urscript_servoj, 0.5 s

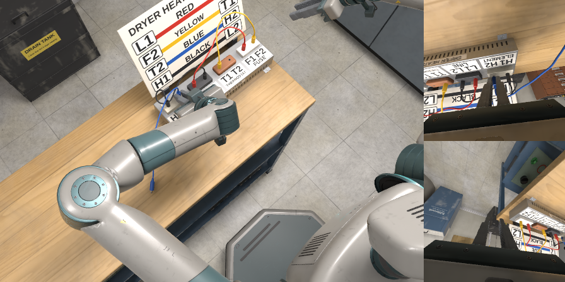R joints 124 83 -119 115 -95 53 -163, 611 -462 134, 61 20 -76, -31 95 1, 27. L joints 104 14 -108 116 -130 80 -74, 653 -23 93, 71 -6 -70, 9 100 0, 11. Torso joints 631. Base. Camera 248 229 1008, 25 -23 -94, -68 -73 0
servoj([2.1581, 1.4480, -2.0796, 2.0151, -1.6648, 0.9278, -2.8419]) # right
rq_move(202) # right
servoj([1.8153, 0.2506, -1.8820, 2.0283, -2.2750, 1.3936, -1.2932]) # left
rq_move(234) # left
set_torso([0.631])
set_base([0.000, 0.000, 0.0000])

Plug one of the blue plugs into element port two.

servoj([2.1564, 1.4446, -2.0804, 2.0100, -1.6621, 0.9258, -2.8444]) # right
servoj([1.7925, 0.2476, -1.8939, 2.0175, -2.2887, 1.3791, -1.2919]) # left
rq_move(255) # left
set_base([0.000, 0.000, -0.0005])
